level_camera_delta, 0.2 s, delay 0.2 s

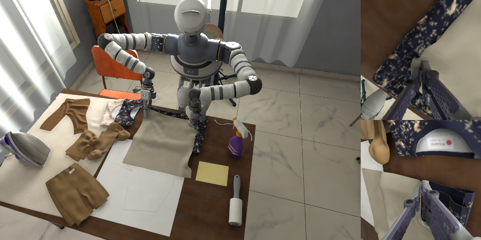R -230 1022 863, -14 87 -48, 23 50 83, 2. L 43 1027 780, 0 100 -1, -87 0 -49, 2. Camera 1064, -3 78 62, 100 3 0

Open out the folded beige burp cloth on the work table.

R500500500500500500538 L500500500500500500548
